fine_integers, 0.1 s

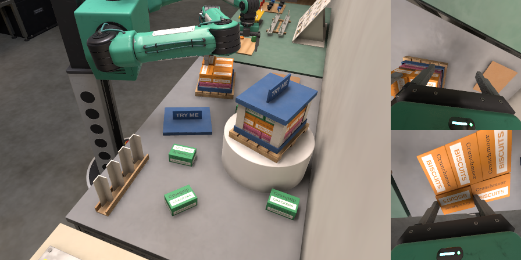R 428 117 126, -1 0 -100, -24 -97 0, 87. L 600 197 145, 0 1 -100, 100 -10 0, 103. Base. Camera 415 -1155 778, -3 75 -66, 100 4 0
42807,11748,12599,-31162,3775,91,8705,60047,19660,14466,-23247,-21062,-139,10337,0,0,0

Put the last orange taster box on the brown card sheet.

42813,11741,12609,-31162,3781,85,10605,60054,19663,14460,-23236,-21053,-157,10337,-4,-5,0
